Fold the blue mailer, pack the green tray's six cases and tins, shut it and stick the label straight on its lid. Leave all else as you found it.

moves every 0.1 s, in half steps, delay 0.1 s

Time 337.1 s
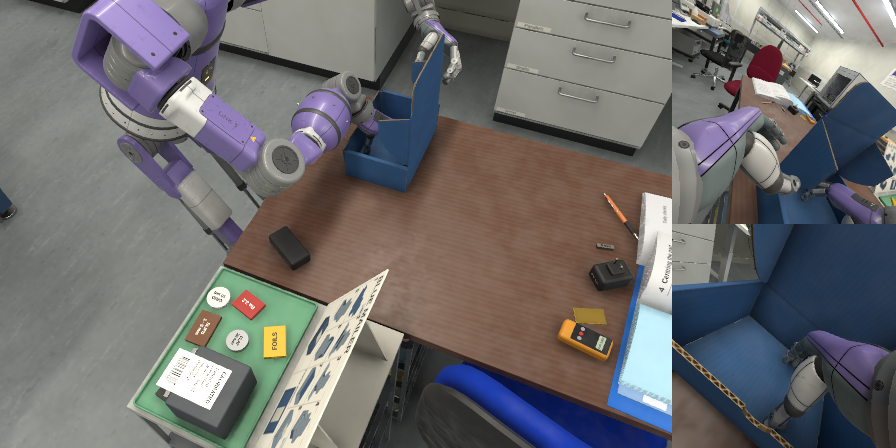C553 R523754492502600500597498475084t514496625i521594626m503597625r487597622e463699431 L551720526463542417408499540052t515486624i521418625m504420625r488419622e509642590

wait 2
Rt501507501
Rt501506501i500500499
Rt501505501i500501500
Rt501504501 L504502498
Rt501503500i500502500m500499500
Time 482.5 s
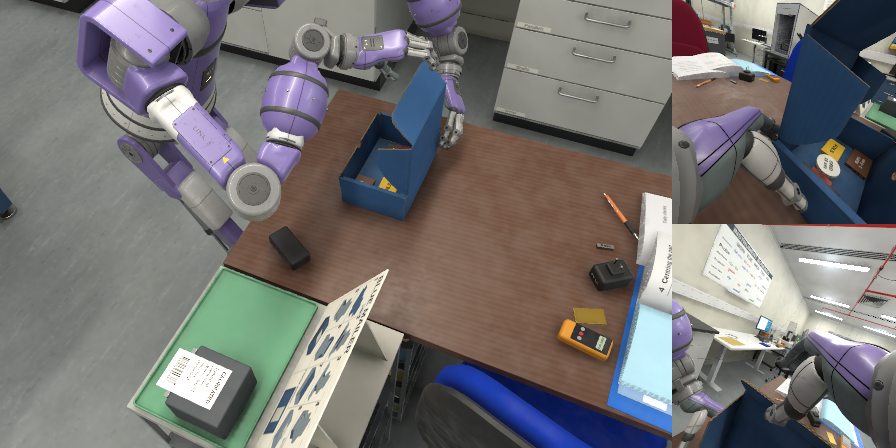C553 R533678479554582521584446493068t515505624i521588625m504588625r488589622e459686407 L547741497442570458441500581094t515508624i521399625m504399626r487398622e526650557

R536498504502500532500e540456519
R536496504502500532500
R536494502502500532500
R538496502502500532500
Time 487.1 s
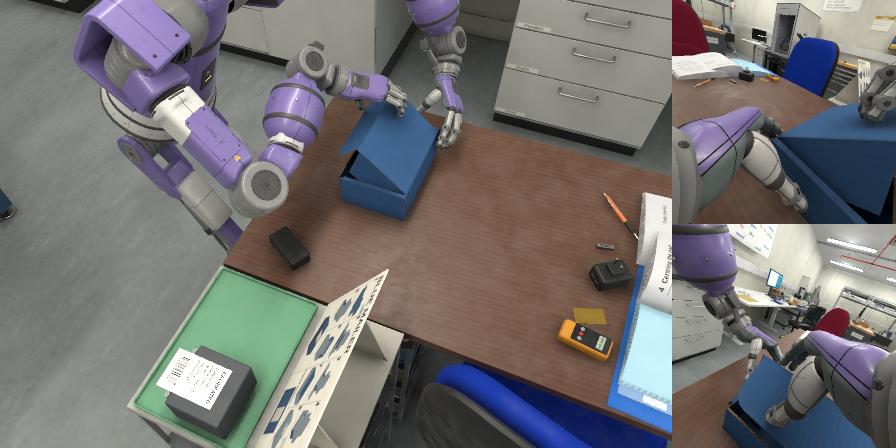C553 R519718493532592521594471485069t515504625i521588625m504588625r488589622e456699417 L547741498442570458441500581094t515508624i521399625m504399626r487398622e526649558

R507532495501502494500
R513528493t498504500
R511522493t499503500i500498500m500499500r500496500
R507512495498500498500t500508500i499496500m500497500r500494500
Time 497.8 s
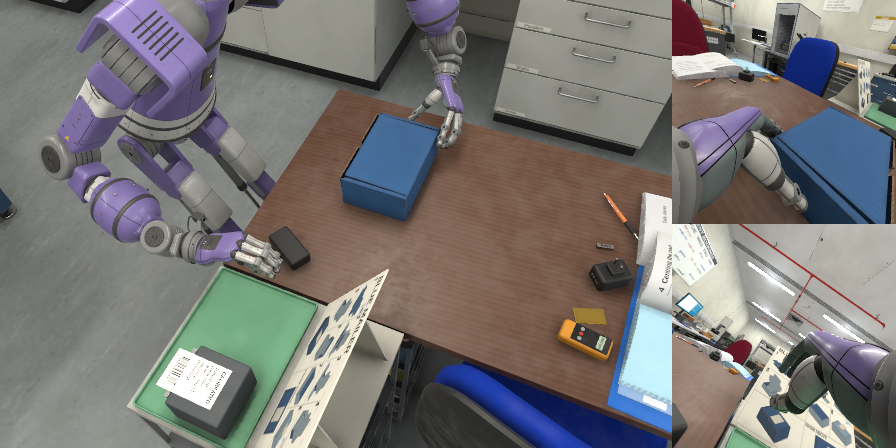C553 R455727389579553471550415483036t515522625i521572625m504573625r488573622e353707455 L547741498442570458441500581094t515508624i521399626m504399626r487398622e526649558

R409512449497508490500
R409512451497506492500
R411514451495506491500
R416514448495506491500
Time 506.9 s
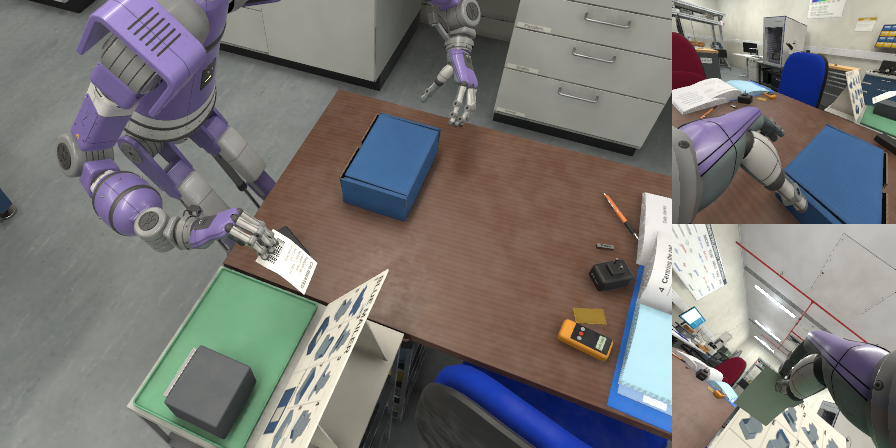C553 R463709395584544469546411500000t516543624i522553625m504552625r488547621e357711457 L553723497449577460447509584094t515508624i521399626m504399626r487398622e523637562

R562496570502494504500 L496494496497506490500
R560496570 L496496498497506490500
R562498570500496502500 L496496500497506490500
R562498570 L496498500499506490500
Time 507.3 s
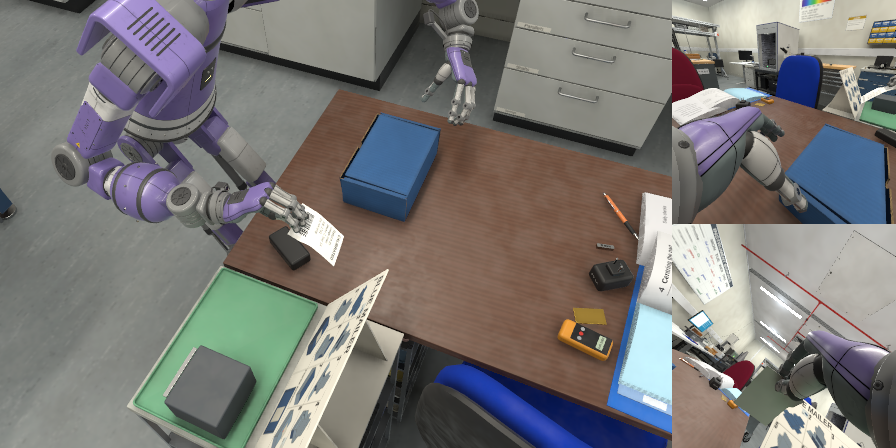C553 R477709409584546472548412501000t516543624i522553625m504552625r488547621e357711452 L552722496454580461451514586094t515508624i521399626m504399626r487398622e523636564

R564498572500498500500 L496500498499506488500
R562498572500500498500 L496498496499506488500
R560500572500500498500e545528473 L496498496497506490500
R558500571500500498500e552532484 L495498493497506490500
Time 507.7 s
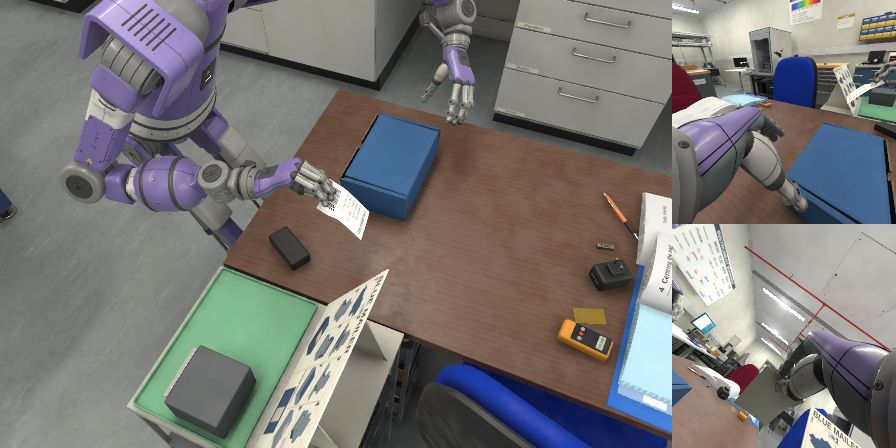C553 R491708426585545472548412501000t516543624i522553625m504552625r488547621e365716443 L551722496460583462457519588094t515508624i521399626m504399626r487398622e522635566

R558500573498500498500e559534499 L495500495497506488500
R555500577 L495496495499504488500
R551500579500500498500 L494498497499504490500
R543500580500502496500e551524548 L495498495497506490500
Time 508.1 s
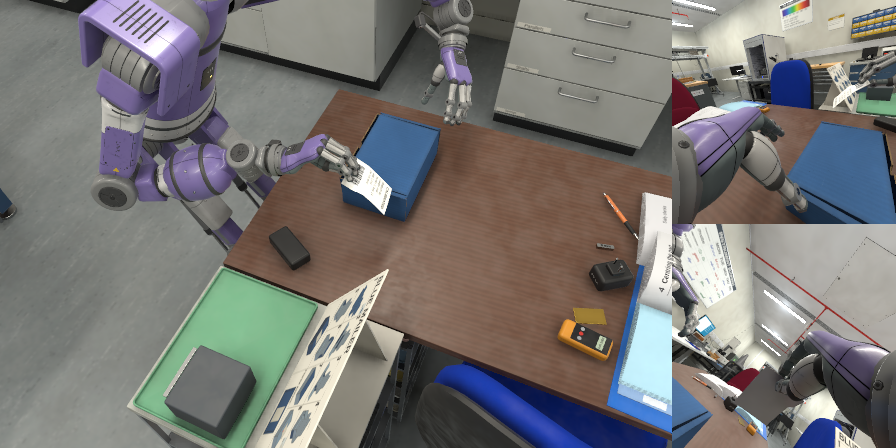C553 R503708441585544471546411501000t516543624i522553625m504552625r488547621e377723448 L550722495465586463462524589094t515508624i521399626m504399626r487398622e521635568

R539502583498506496500e548518540 L495500495497506490500
R534506587497508494500e550516520 L495500493499506490500
R530508588497508492500e554516500 L493500493499506488500
R528514588497508492500e564516489 L493498495499506488500
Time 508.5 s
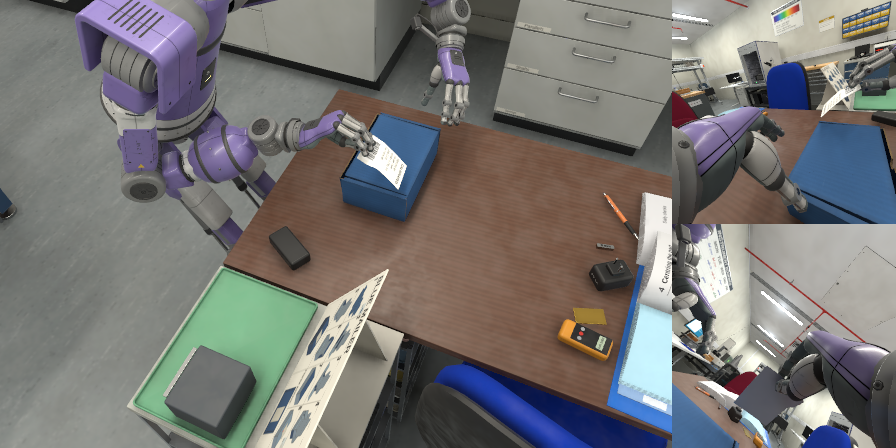C553 R510709457585540466543410500000t516543624i522553625m504552625r488547621e385726453 L550722493470588463467527591094t515508624i521399626m504399626r487398622e521635569

R528516584497508494500e568512502 L492498497497506490500
R530524574499506494500 L493498495497506490500
R527532558499506494500 L493500495497506490500
R523534545 L493498495499504488500
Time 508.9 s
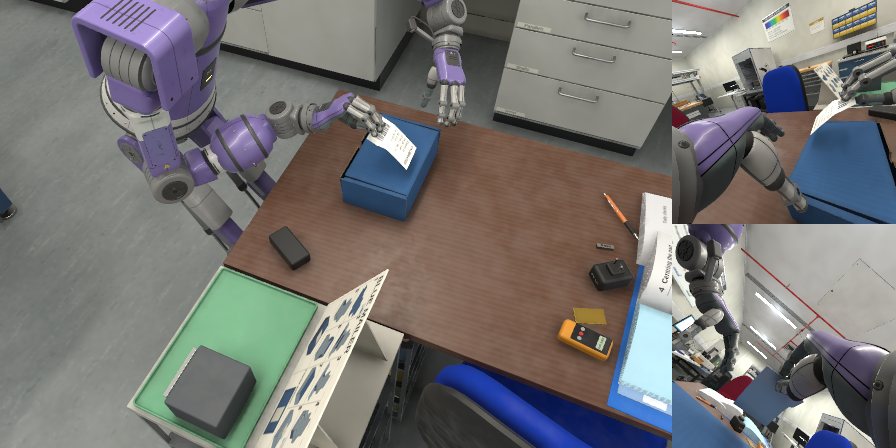C553 R516714474585534460537407500000t516543624i522553625m504552625r488547621e400728456 L548721492476590463474531591094t515508624i521399626m504399626r487398622e520636571

R518528532 L492500497499504488500
R512518520 L492500497499504492500
L496500500498504496500
hold
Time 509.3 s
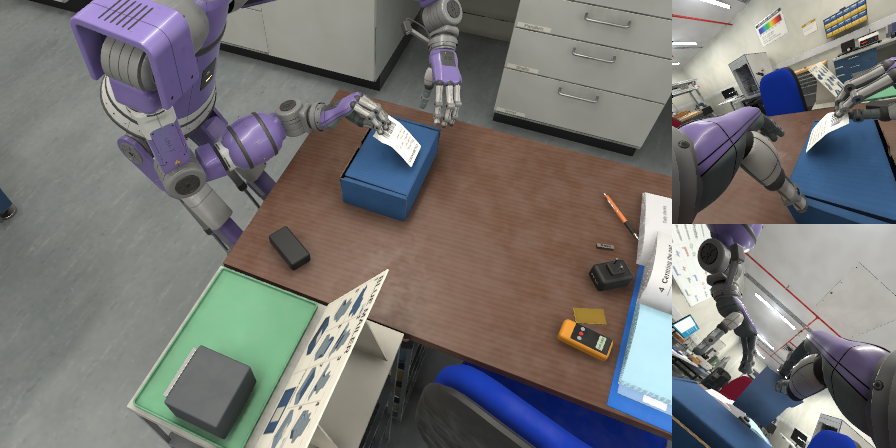C553 R519718479585534460537407500000t516543624i522553625m504552625r488547621e404729458 L547721492481591463479533592094t515508624i521399626m504399626r487398622e519636572

L500500500500500500500
hold
R498504500500498500500 L497502494t500496500i500503500m500504500r500504500
R498508498500496500500 L490504485
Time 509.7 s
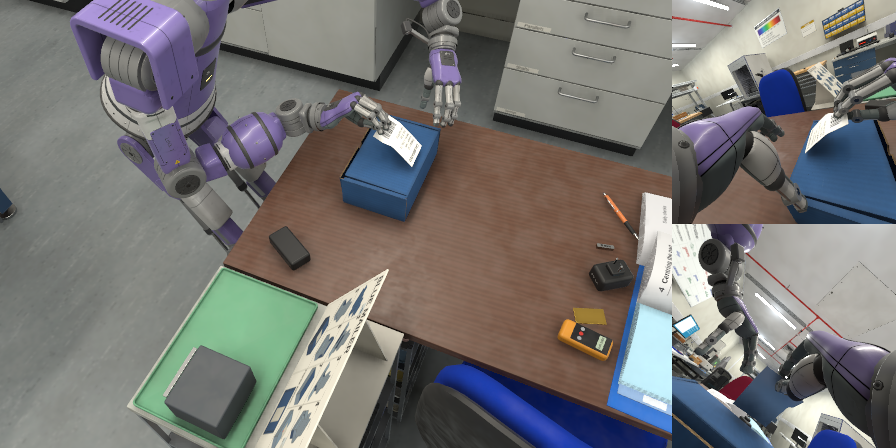C553 R519718479585534460537407500000t516543624i522553625m504552625r488547621e404729458 L547721492481591463479533592092t515507625i521400626m504400626r487399622e519636572

R498512498500494500500 L484504478t500496500i500503500m500504500r500504500
R498514500 L483504476t500496500i500503500m500504500r500504500
R496518504 L485504476t500496500i500503500m500504500r500504500
R492520503 L485506476t500496500i500503500m500504500r500504500
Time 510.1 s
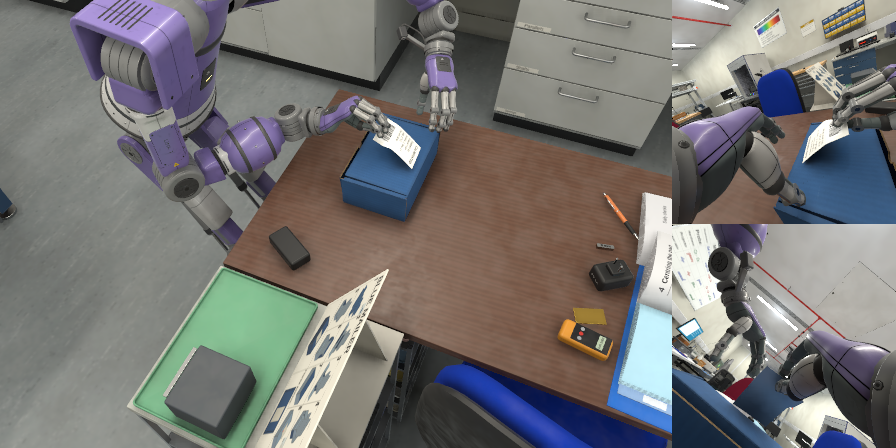C553 R518721479586534462537407501000t516543624i522553625m504552625r488547621e404729456 L543722487481591463479533592081t515501625i521404626m504405626r487405622e520637571

R489518505 L485506476t500496500i500503500m500504500r500504500
R489518507 L485508476t500496500m500505500r500504500
R491520507 L485506476t500496500i500503500m500505500r500504500
R491520505 L486508478t500496500m500505500r500504500
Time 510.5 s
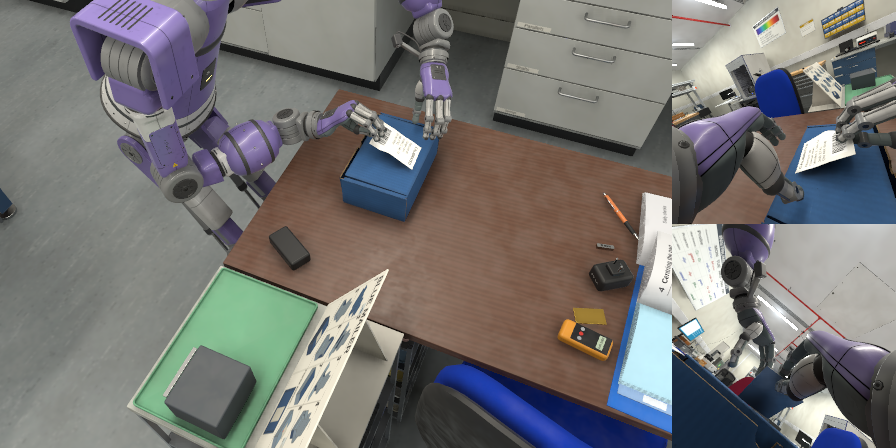C553 R516724480586534462537407501000t516543624i522553625m504552625r488547621e403729455 L541724482481591463479533592074t515497625i521407626m504410626r487409622e521639570

R492518503 L484508478t500496500i500503500m500505500r500504500
R493516505 L482508480i500503500m500505500r500505500
R494514503 L482508480t500497500m500505500r500505500
R496514502 L484508480t500497500i500502500m500505500r500505500
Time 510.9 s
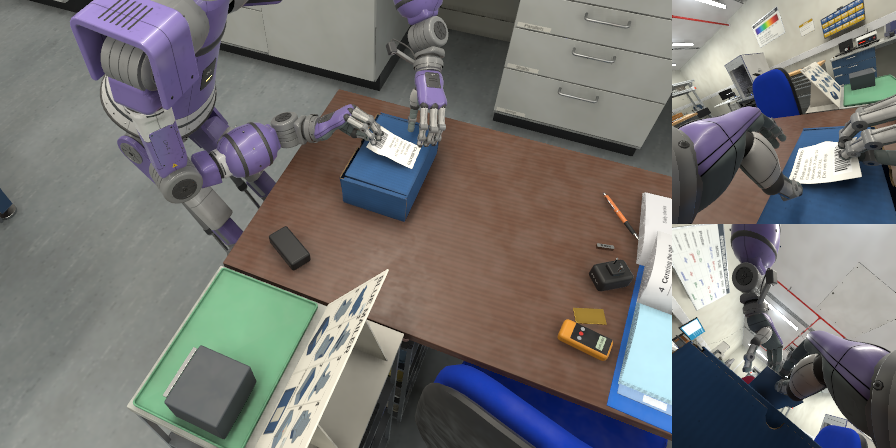C553 R514728481586534462537407501000t516543624i522553625m504552625r488547621e402729455 L537726477481591463479533592064t515492625i521411626m504417626r487415622e522642568

R498512502 L484510478t500496500i500503500m500505500r500505500
R500508502t501516494r500499500 L482510478m500506500r500505500
L486508482t500496500i500503500m500506500r500505500
Lt500496500i500503500m500506500r500505500
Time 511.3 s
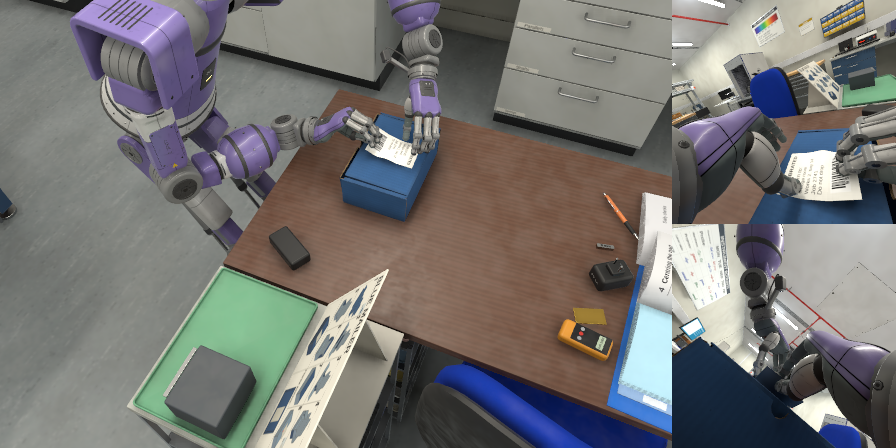C553 R514730481586534462537407501000t516543624i522553625m504552625r488547621e402729454 L534727473481591463479533592055t515489625i521414626m504424626r487421622e523645567

L498502498t500496500i500503500m500506500r500505500
Lt500496500i501503500m500506500r500505500
Lt500496500i501504500m500506500r500506500
Lt500496500m500506500r500506500
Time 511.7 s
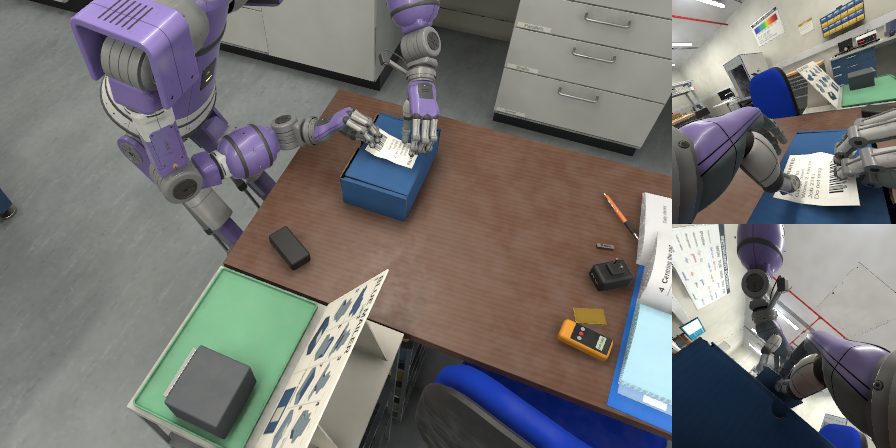C553 R514730481586534462537407501000t516543624i522553625m504552625r488546621e402729454 L533728473481591463479533592046t515484625i521417626m504430626r487426622e523645566

Lt500495500i500504500m500506500r500506500
Lt500495500i500505500m500506500r500506500
Lt500495500i500506500m500506500r500506500
Lt500495500i500506500m500506500r500506500
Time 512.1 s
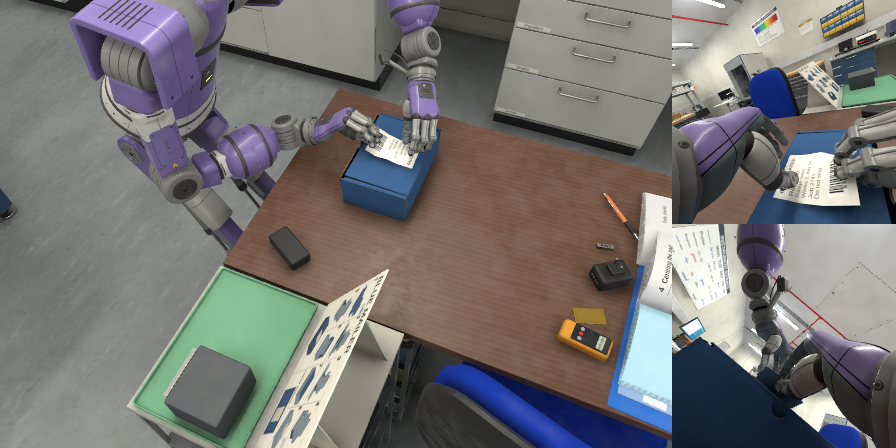C553 R514730481586534462537407501000t516543624i522553625m504552625r488546621e402729454 L533728473481591463479533592033t515478625i521423626m504438626r487435622e523645566

Lt500495500i500507500m500506500r500506500
Lt500494500i500507500m500506500r500506500
Lt500494500i500507500m500506500r500506500
Lt500494499i500507499m500506499r500506500
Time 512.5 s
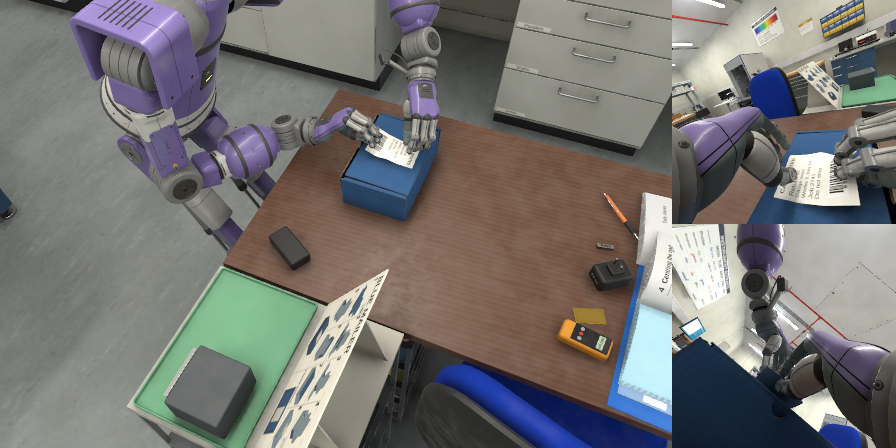C553 R514730481586534462537407501000t516543624i522553625m504552625r488546621e402729454 L533728473481591463479533592021t515473625i521431626m504445626r487441622e523645567

Lt500494499i500507499r500506500
Lt500495500i500506500r500505500
Li500504500
Lt500496500i500504500
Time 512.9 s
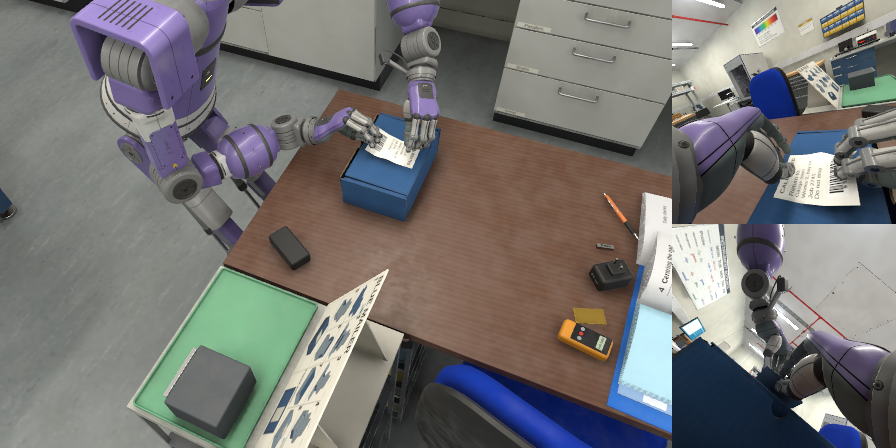C553 R514730481586534462537407501000t516543624i522553625m504552625r488546621e402729454 L533728473481591463479533592007t515466624i521439626m504449625r487448622e523645567

Lt500495500i500506500
Lt500495500
R498500502500502500500 Lt499495500i500505500
R500500504500504500500 Lt499495500i500506500
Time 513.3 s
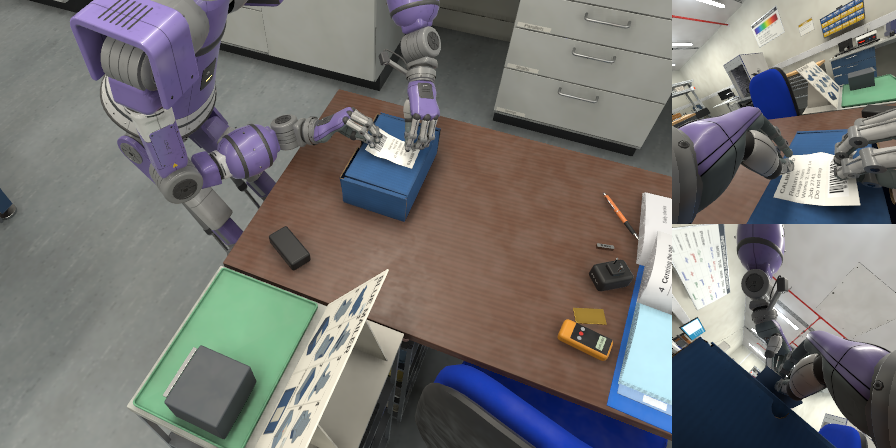C553 R514730481586534462537407501000t516543624i522553625m504552625r488546621e402729455 L533728473481591463479533592000t515461625i521445626m504449625r487449622e523645567

R499500508500506500500 Lt500494498i499504498m500502499
R501500508500508500500 Lt502484494i499510496m501505498
R501500508500506500500 Lt503474487i498515492m501508496
R502500504 Lt504471485i499517492m501508496
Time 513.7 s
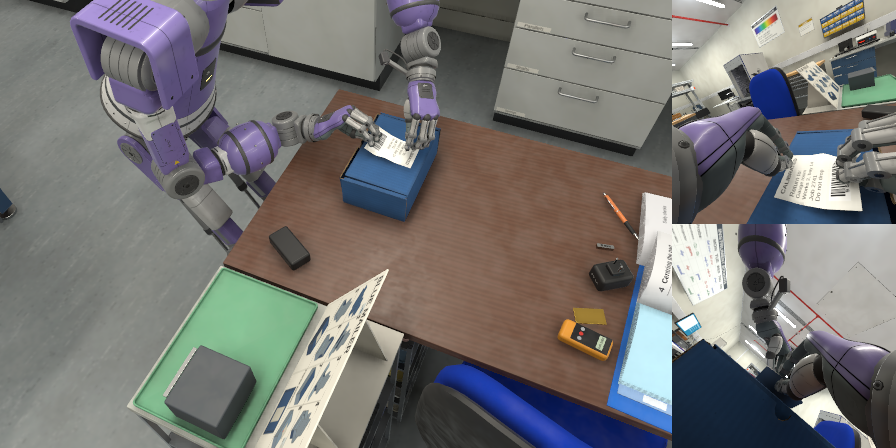C553 R514730482584534458537407499000t516543624i522553625m504552625r488546621e403729457 L533728473481591463479533592000t515456623i521448625m504451625r487449622e523645566

hold
hold
L492508501501500492500i503518492
L484516502502500484500
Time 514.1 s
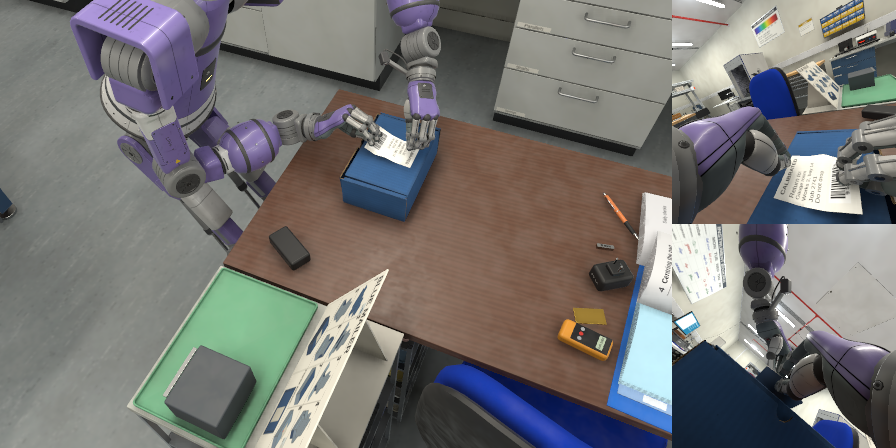C553 R514730482584534458537407499000t516543624i522553625m504552625r488546621e403728459 L533728473481591463479533592000t513455623i517447625m504451625r487449622e523645566

L479520504502500482500
L483518504502500482500
L490516503501500488500t504475487
L494514503
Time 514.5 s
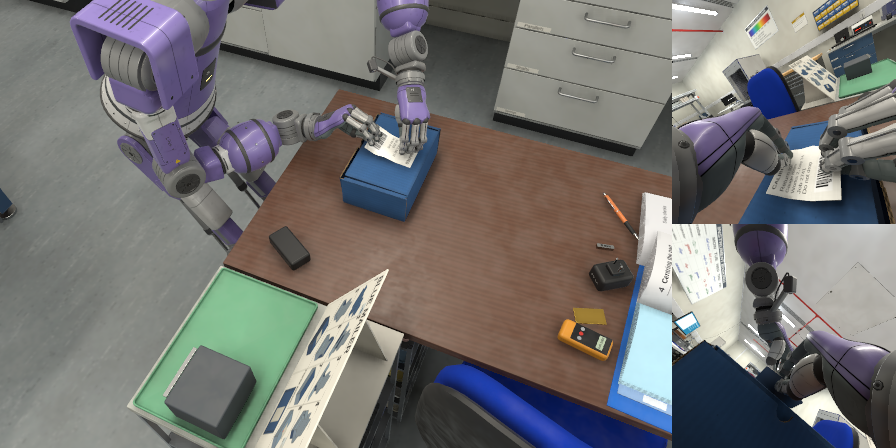C553 R514730482584534458537407499000t516543624i522553625m504552625r488546621e403728458 L530732473493593464483534593000t514453622i521447625m504451625r487449622e521652572

L498512502
L500510500
L500508500
L500510500
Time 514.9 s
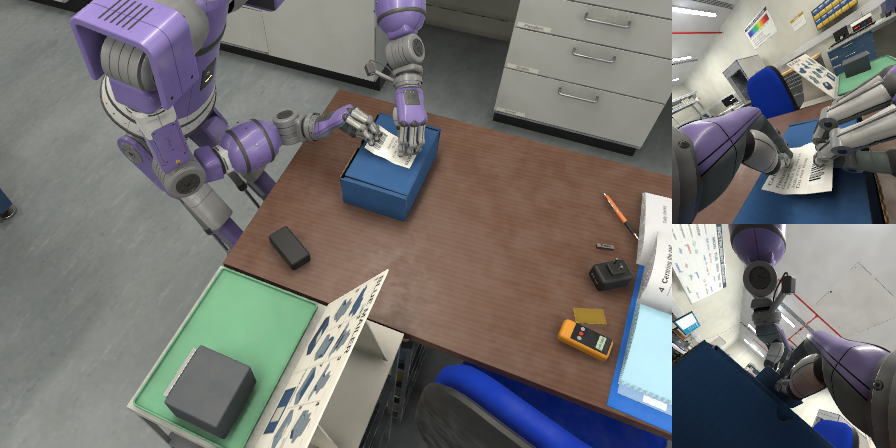C553 R514730482584534458537407499000t516543624i522554625m504552625r488546621e403728458 L530733474494593464484535592000t514453622i521447625m504451624r487449622e520655573

hold
hold
hold
Re516502480
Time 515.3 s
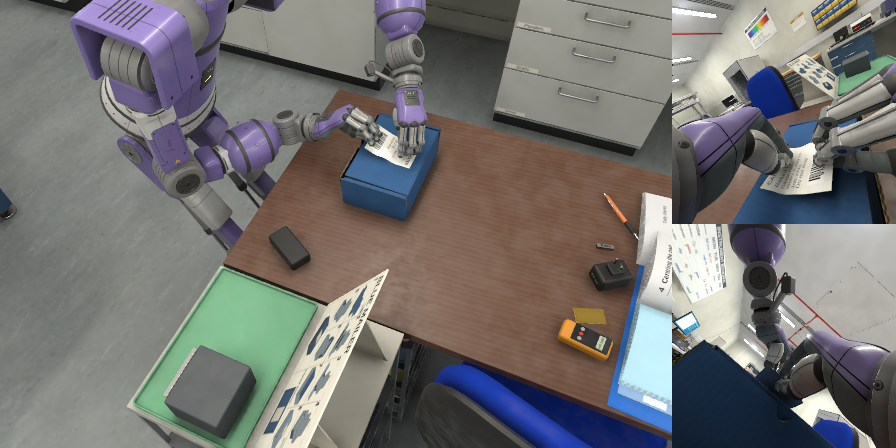C553 R514730482584534458537407499000t516543624i522554625m504552625r488546621e403728458 L530733473494593464484535592000t515453622i521447625m504451624r487449622e520656573

Re535502460
Re544500451
Rt502516493i498488495e548496451
Rt501512495i499491496m500495497e548494455
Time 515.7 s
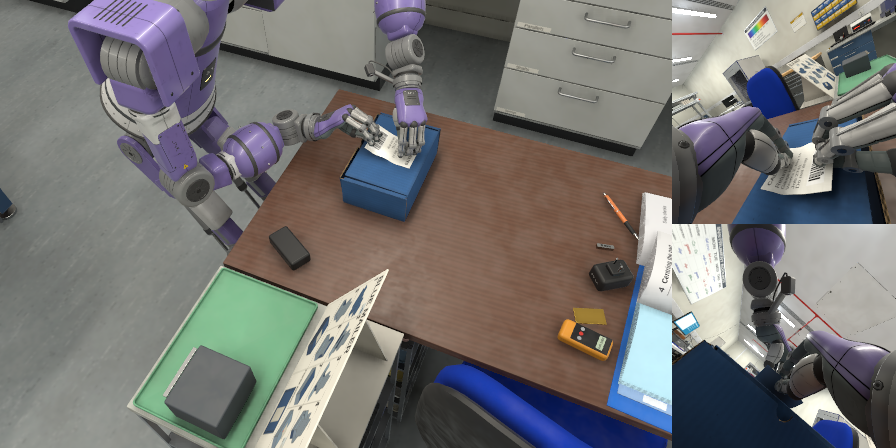C553 R514730482584534458537407499000t516543624i522554625m504552625r488546621e409729452 L530733473494593464484535592000t515453622i521447625m504451624r487449622e520656573

R500496500t501504499i500497499m500498499
R500490500t500499500i501500500m500501500r500501500
R498488500t500499500i500501500m500502500r500502500
R496488502t499499500i500502500m500503500r500503500
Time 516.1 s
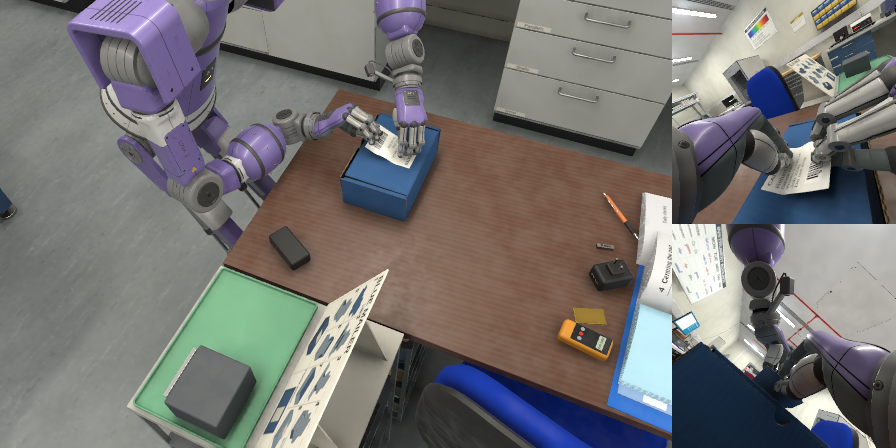C553 R514729482584534458537407499000t517541624i522554625m504552625r488547621e415728446 L530733473494593464484535592000t515453622i521447625m504451624r487449622e520656573

R489490505t499499499i500503500m500503500r500503500
R483492508t499496499i500507500m500507500r500508500
R477496511t498490499i500510500m500510500r500516501
R470498515t498490499i500508501r500514501e488502501
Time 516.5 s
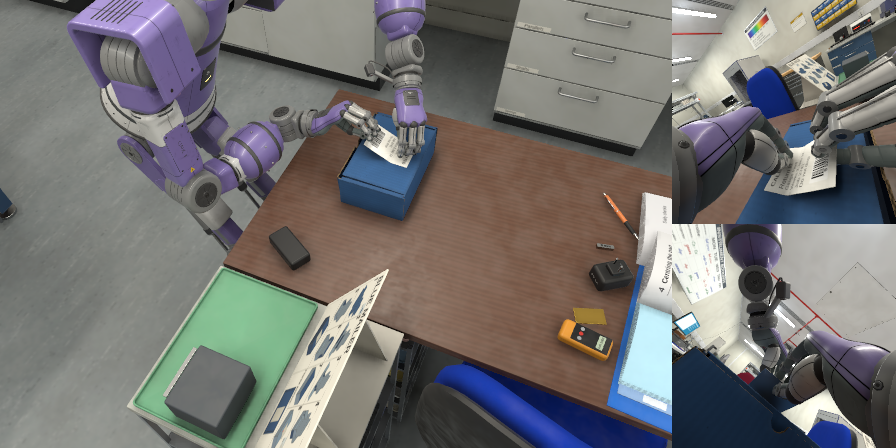C553 R512728483584534458537407499009t517534625i522559625m504558625r488553621e414728446 L530734473494593464484535592000t515453622i521447625m505452624r487449622e520656573

R466496516t498493499i500504501
R464492514500500502500t498497498
R463480510505500511500i499500500
R466472502510498519500t499501499 Lt504476487
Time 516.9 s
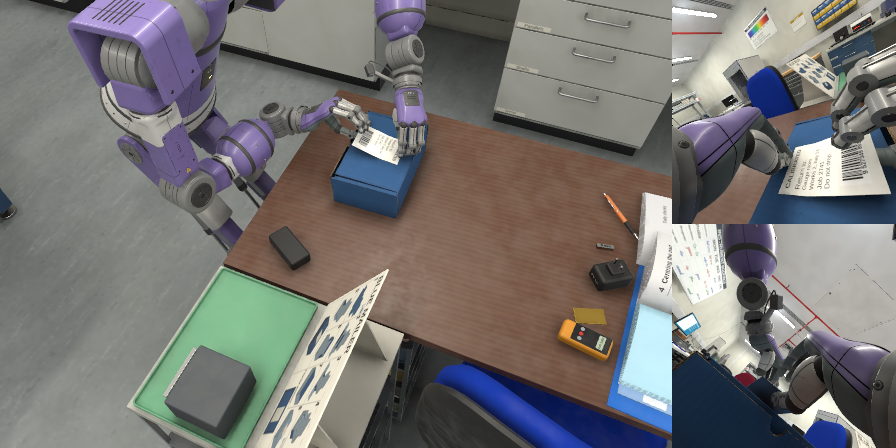C553 R505726486584535458538408499025t514525623i522565626m504564625r488564622e410728446 L530734474494593464484535592000t515453622i521447625m504452624r487449622e520656573

R480478498508498515500t500502500r499501500
R492490499503498506500t500502501
R500500500t500502501
Rt501502501
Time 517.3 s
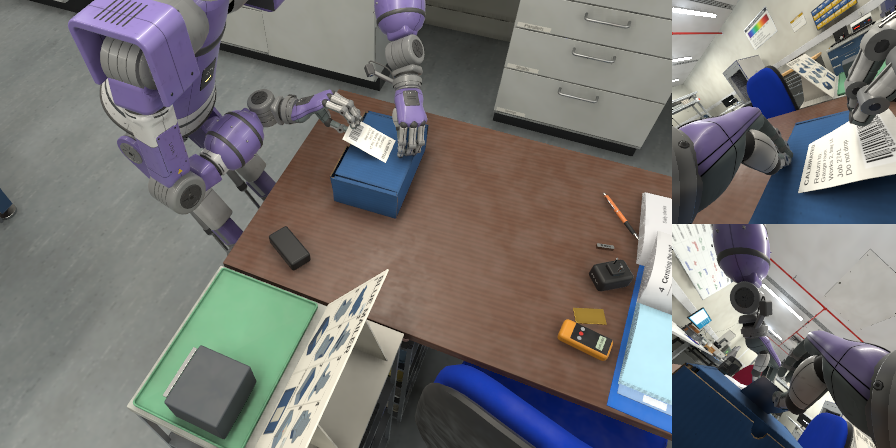C553 R501723486581544461546412495023t514527623i521565626m504564625r487565622e405728446 L530734474494593464484535592000t515453622i521447625m504452624r487449622e520656573

Rt501502501
Rt501502501
hold
hold
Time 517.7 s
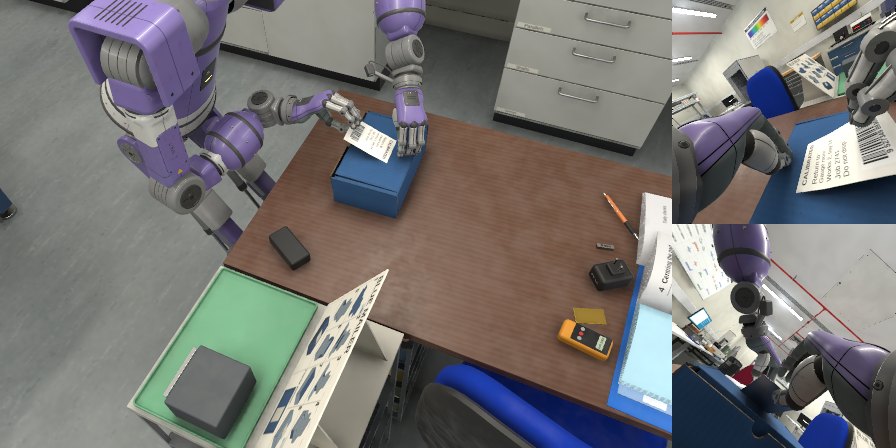C553 R502723486581544461546411495021t515529625i521565626m504564625r487565622e405728446 L530734474494593464484535592000t515453622i521447625m504452624r487449622e520656573

Rt500501500
R502500500 L500502500
R504502500 L500490500
R504502498 L502476504
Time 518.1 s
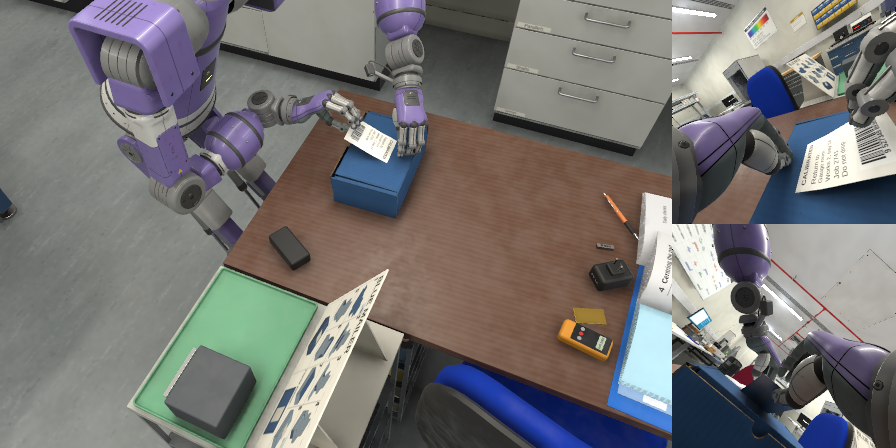C553 R502723486581544461546411495020t515530625i521565626m504564625r487565622e405728446 L530733474494593464484534592000t515453622i521447625m504451624r487449622e520655573

R504502498 L505468513
R502502498t500500499 L511468525
R502502500t500499499 L517472540
R504502500 L522478549
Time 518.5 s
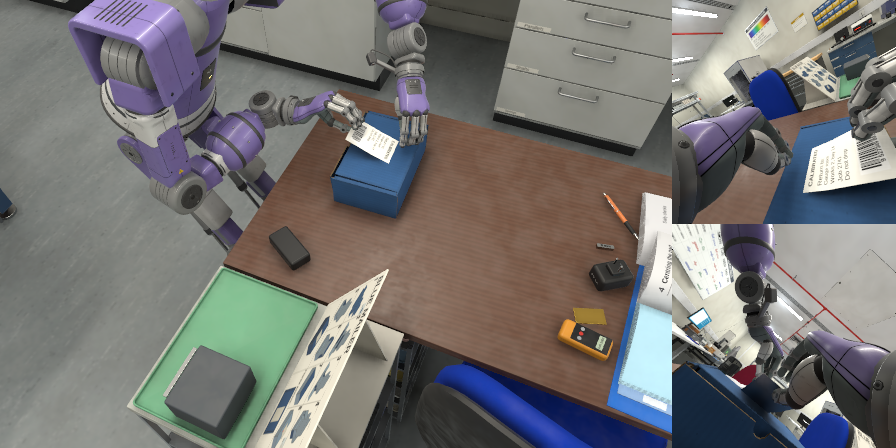C553 R503724486581544461546411495020t515530624i521565626m504564625r487565622e405728446 L532727479494593464484535592000t515453622i521447625m504451624r487449622e519647576

R504502500 L524486553
L519494545
L509498525
hold
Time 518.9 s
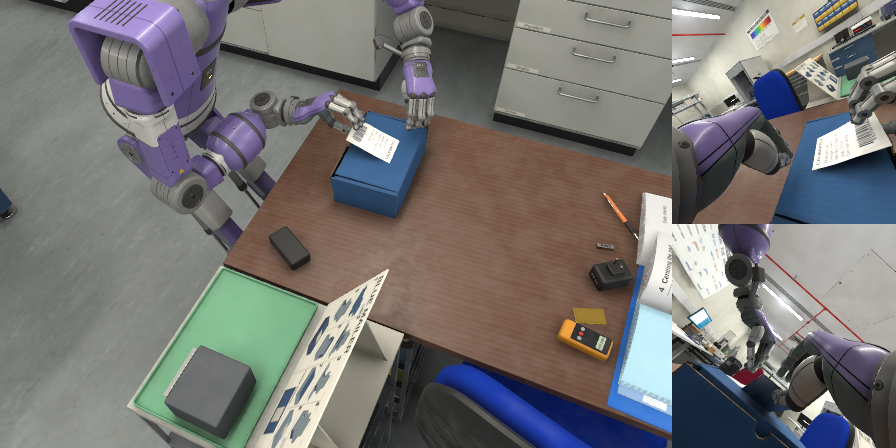C553 R503724486581544461546411495021t515529624i521565626m504564625r487565622e406728446 L535725487494593464484535592000t515453622i521447625m504451624r487449622e517642579

Rt500500501
hold
R502502498 L498500498
R504502496 L493502491500498500500
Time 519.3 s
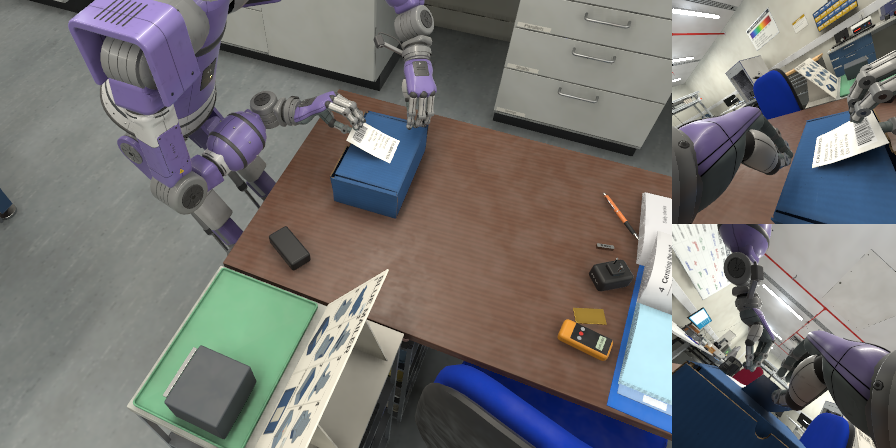C553 R503724486581544461546411495021t515529625i521565626m504564625r487565622e406728446 L535725487493593464484534592000t515453622i521447625m504451624r487449622e517641579

R506502497 L486506484
R506504497 L484506482500498500500
R509506495 L484504480500498500500
R511506495 L482506480
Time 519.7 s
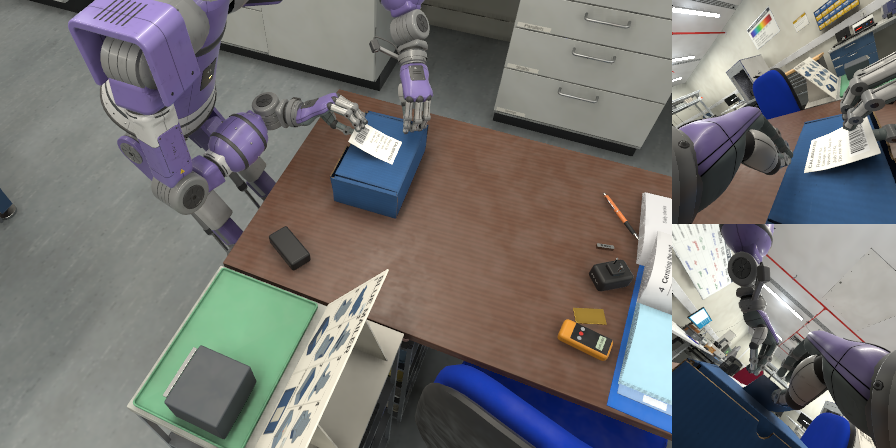C553 R505725485581544461546411495021t515529625i521565626m504564625r487565622e406728445 L532726484494593464482534592000t515453622i521447625m504451624r487449622e517645579

R513506495 L482508480500498500500
R511508495t500500499 L482506482
R509508495 L482506482500498500500
R506508497 L482506482
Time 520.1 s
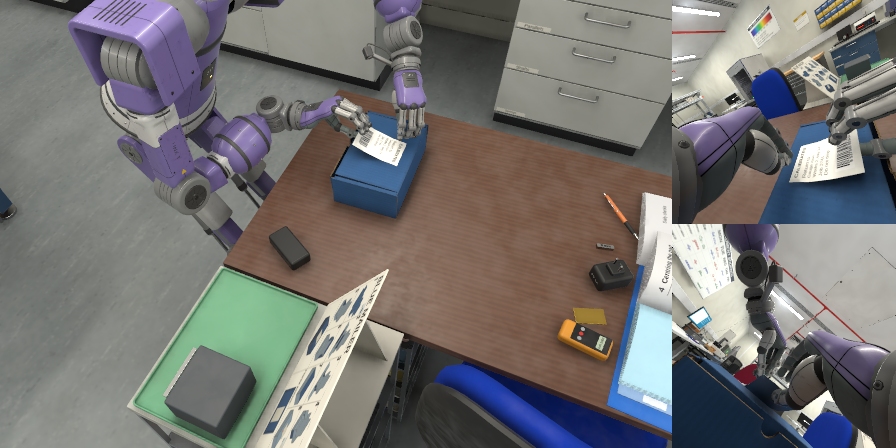C553 R507726484581544461546411495021t515529624i521565626m504564625r487565622e408728445 L529727480494593464481534592000t515453622i521447625m504451624r487449622e517650579

R506508497 L482504482500498500500
R506508497 L480504484
R504506498 L483506488498496500500
hold
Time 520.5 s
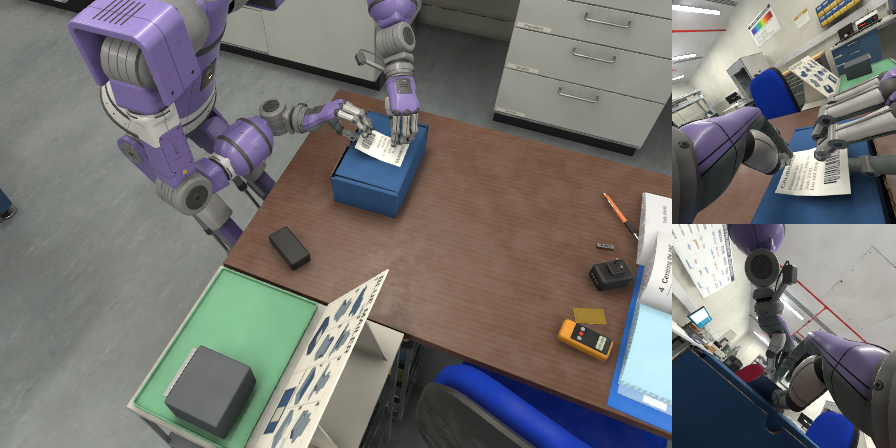C553 R508728483581544461546411495021t515529624i521565626m504564625r487565622e408728445 L525728476495593464480534592000t515453622i521447625m504451624r487449622e517655580

R500502500t500500501
hold
hold
hold
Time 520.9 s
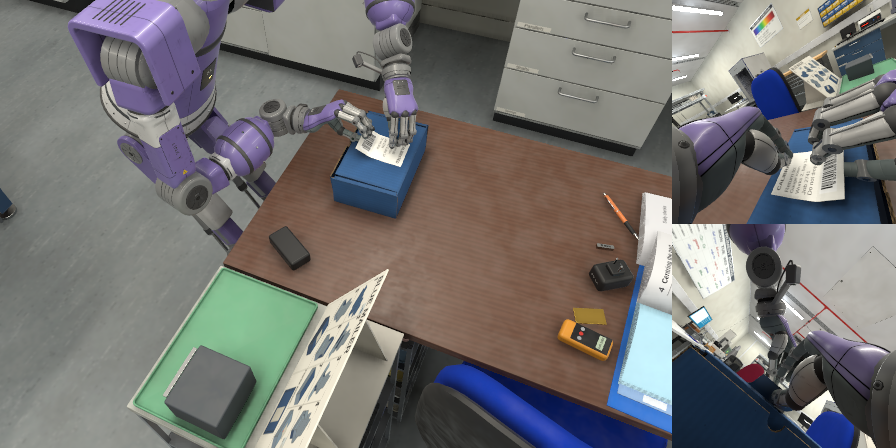C553 R508728483581544461546411495021t515529625i521565626m504564625r487565622e409728445 L525728476495593464479535591000t515453622i521447625m504451624r487449622e516657580

hold
L500508500
L500518500
L500522500
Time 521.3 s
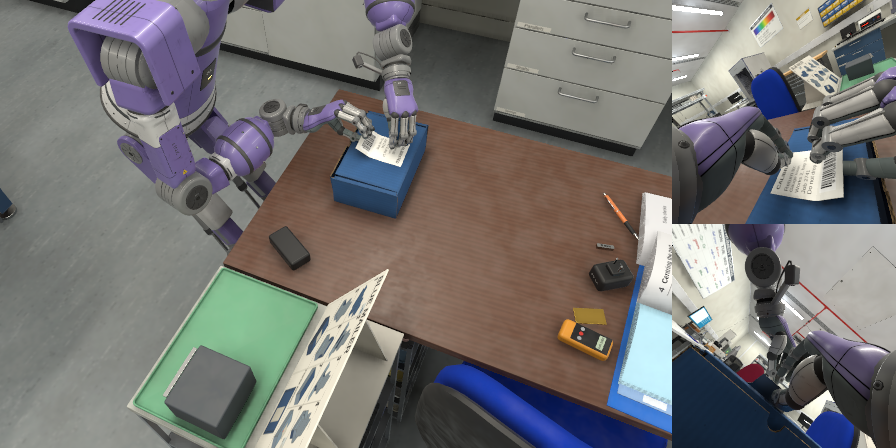C553 R508728483581544461546411495021t515529625i521565626m504564625r487565622e408728445 L525730476495593464479534591000t515453622i521447625m504451624r487449622e516658580

L500520498
Rt500500499 L498516498
L498512500500500498500
L498508500
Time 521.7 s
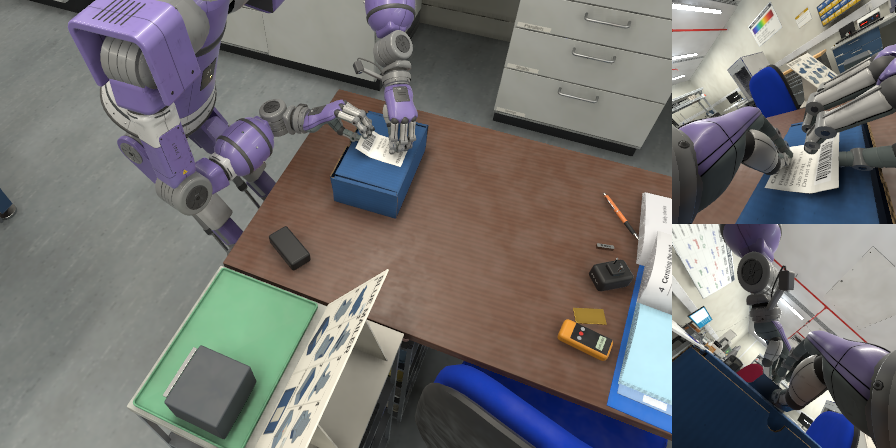C553 R508728483581544461546411495021t515529624i521565626m504564625r487565622e408728445 L525733476495593464479534592000t515453622i521447625m504451624r487449622e517658579

L500508500500500500500
hold
hold
hold
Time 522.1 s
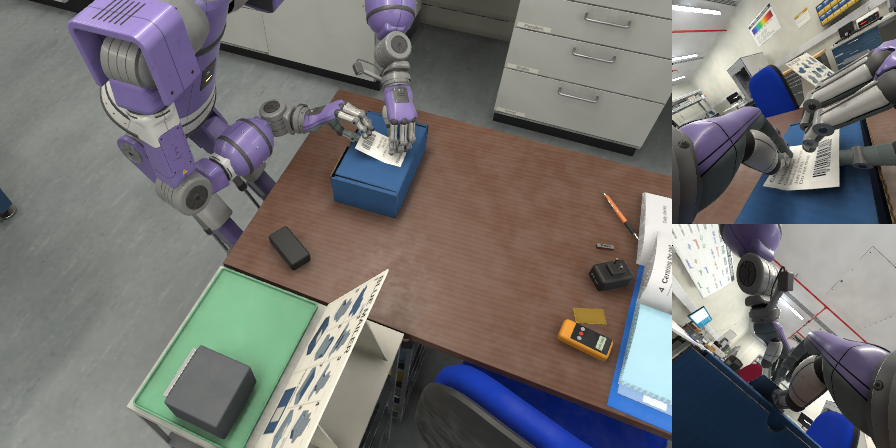C553 R508728483581544461546411495021t515529624i521565626m504564625r487565622e408728445 L525733476495593464480534592000t515453622i521447625m504452624r487449622e517658578

Rt500500501
hold
hold
R498500502t500501500
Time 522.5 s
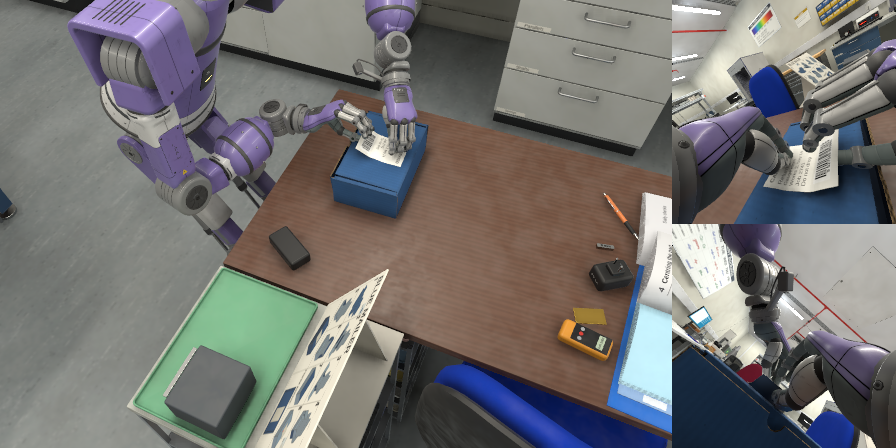C553 R508728483581544461546411495021t515529625i521565626m504564625r487565622e408728445 L525733476496593464480534592000t515453622i521447625m504452624r487449622e517658578

R494500501
R494500501
R494500501
Rt499501499
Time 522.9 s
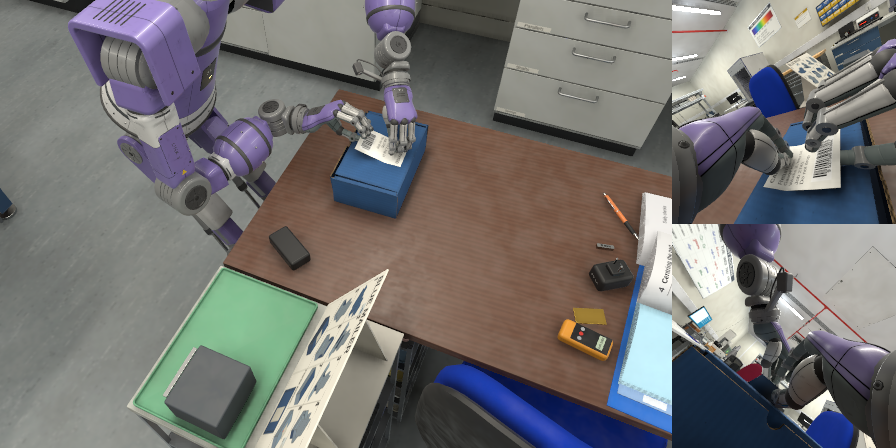C553 R507728483581544461546411495021t516529625i521565626m504564625r487565622e408728445 L525733476496593464480535592000t515453622i521447625m505452624r487449622e517658578

hold
Rt498500499
hold
R494498503
R489498505
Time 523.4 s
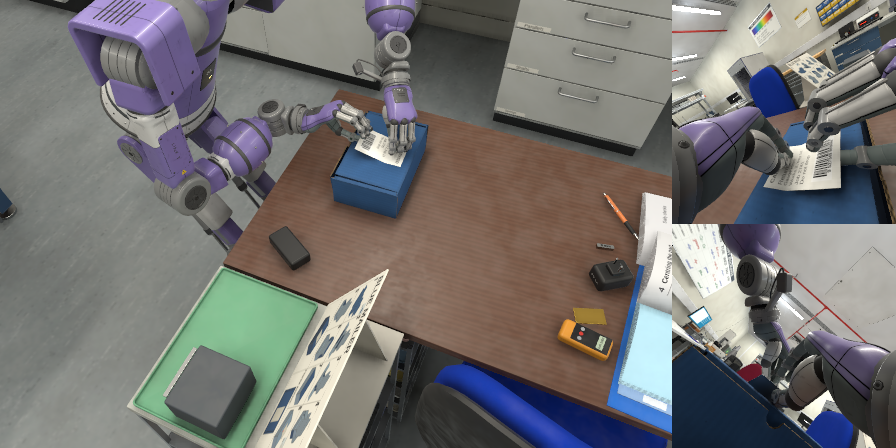C553 R507728483581544461546411495021t516529624i521565626m504564625r487565622e408728445 L525733476496593464480535592000t515453622i521447625m504452624r487449622e517658578

R485498508t498501500
R481496510
R481496510 L502506502
R481494508
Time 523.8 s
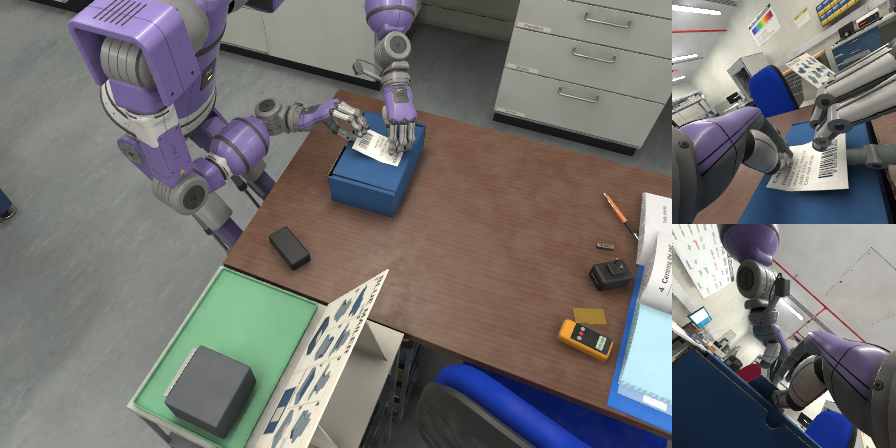C553 R505728484581544461546411495022t515528625i521565626m504564625r487565622e406728445 L524734476495593464480534592000t515453622i521447625m505452624r487449622e517658578

R487494507
R491496505
hold
Rt501500500
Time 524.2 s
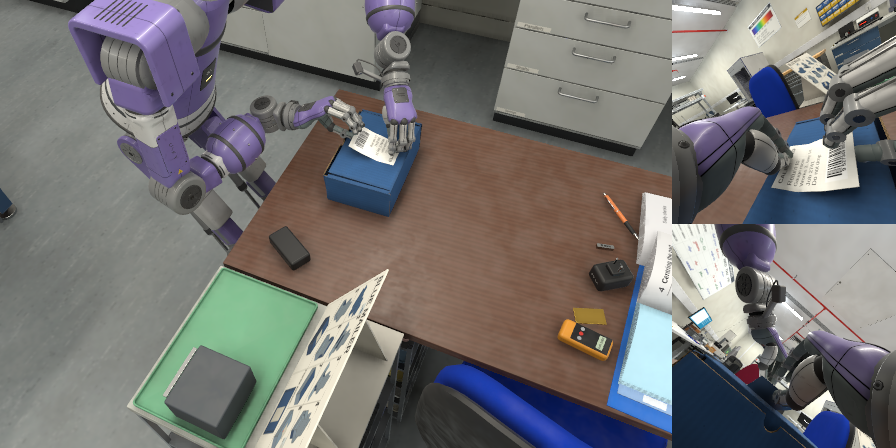C553 R502727486581544461546411495021t514529624i521565626m504564625r487565622e404728446 L524734476495593464480534592000t515453622i521447625m505452624r487449622e517658578

hold
R500500500
R498500502
R496500504
R494500503
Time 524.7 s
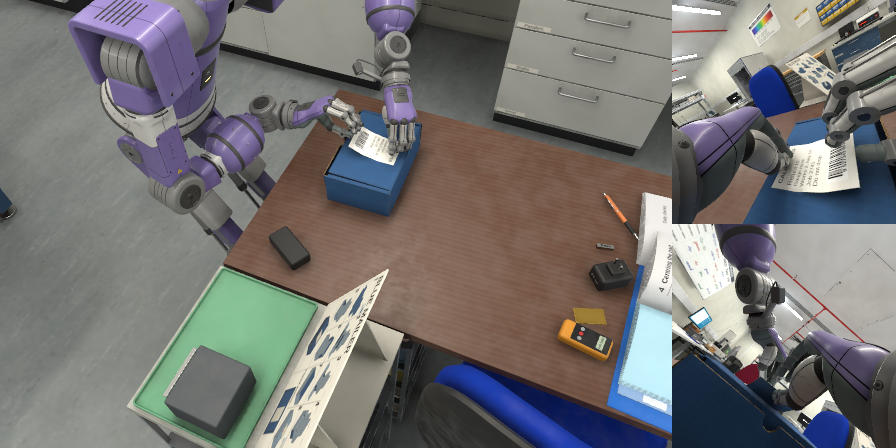C553 R502727486581544461546411495021t515529624i521565626m504564625r487565622e404728446 L524734476495593464480534592000t515453622i521447625m505452624r487449622e517658578

R496500504
R498500502
hold
hold
